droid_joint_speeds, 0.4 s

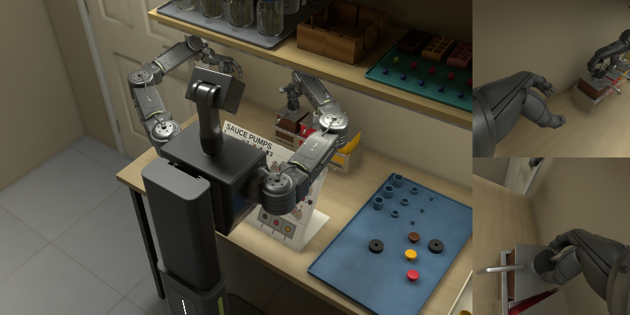R joints 93 4 -89 60 85 -55 11, 624 106 194, 0 0 -100, 68 73 0, 37, tips 7 13 104, 21 63 105, 5 63 105, -8 34 49, -18 35 44. L joints 98 66 -97 67 139 -63 -11, 580 359 243, -16 -62 -76, -97 26 0, 49, tips 13 -8 104, 20 -70 106, 5 -70 106, -8 -34 55, -18 -33 50. Torso joints 735. Base. Camera -767 -805 1391, 56 50 -66, 62 -78 -6

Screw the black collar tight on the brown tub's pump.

[0.02, 0.00, -0.03, 0.05, -0.09, -0.01, 0.22, 0.72, 0.007, 0.001, -0.001, 0.000, 0.000, 0.000, 0.000, 0.000, 0.000, 0.000, 0.000, 0.000, -0.001, 0.003, -0.003, 0.00, 0.00, 0.00, 0.00, 0.00, 0.00, 0.00, 0.39, 0.000, 0.000, 0.000, 0.000, 0.000, 0.000, 0.000, 0.000, 0.000, 0.000, 0.000, 0.000, 0.000, 0.000, 0.000, 0.000, 0.000, 0.000, 0.000]
